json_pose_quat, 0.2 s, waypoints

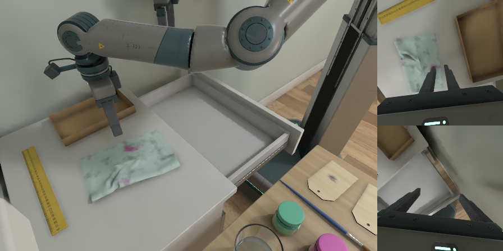R 599 64 911, 0 0 -100, 0 -100 0, 128. L 694 447 826, -2 3 -100, 55 -83 -3, 28. Camera 425 882 1268, 10 -71 -69, -99 -11 -4
{"right": {"position": [0.599, 0.064, 0.911], "rotation": [0.001, 1.000, 0.000, -0.001], "gripper": 0.128}, "left": {"position": [0.694, 0.447, 0.826], "rotation": [0.017, -0.957, -0.290, 0.003], "gripper": 0.028}}

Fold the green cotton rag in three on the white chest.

{"right": {"position": [0.599, 0.064, 0.910]}, "left": {"position": [0.692, 0.453, 0.787], "rotation": [0.018, -0.957, -0.290, 0.007]}}
